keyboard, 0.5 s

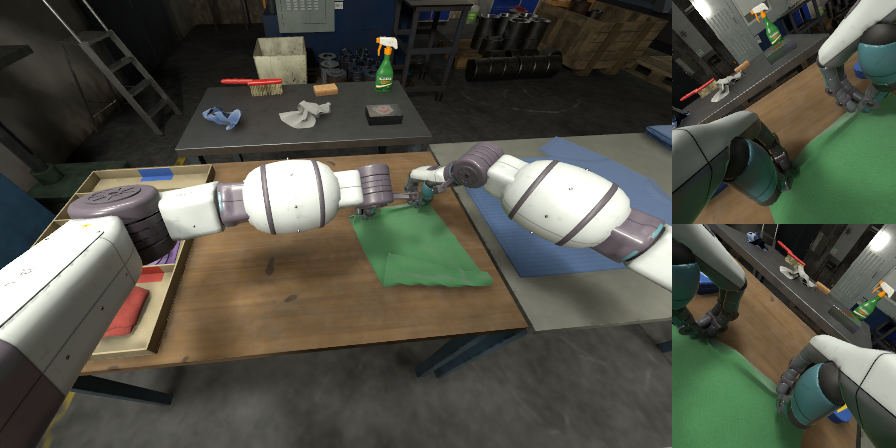R 259 584 572, 0 100 0, -43 0 90, 0, tips 23 54 150, 30 74 153, 6 71 152. L 89 583 519, 1 100 1, 10 1 -100, 1, tips 24 -53 150, 30 -74 154, 6 -74 153. Base. Head -6 50. Camera 1406, 0 77 64, 100 0 0

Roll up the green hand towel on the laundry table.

R> r10 thumb 1 3 -1 index 0 -3 0 middle 0 -3 0 L> r9 x1 thumb 0 -3 -1 index 0 1 -1 middle 0 1 -1
